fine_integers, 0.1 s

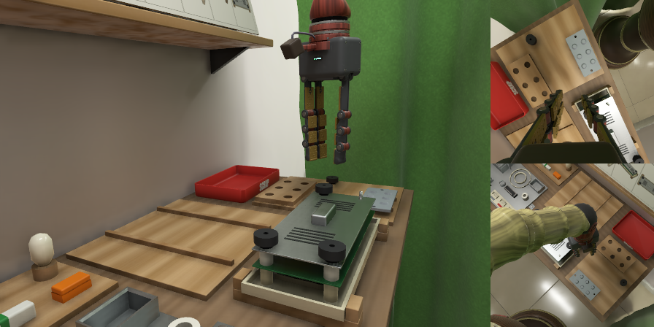R 465 -308 941, -1 0 -100, -45 89 0, 38. Camera 705 248 1056, -16 -96 -22, -98 18 -3
46478,-30822,94086,7233,-30456,-13,3847

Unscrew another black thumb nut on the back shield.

48414,-26962,93808,333,-31341,51,3849
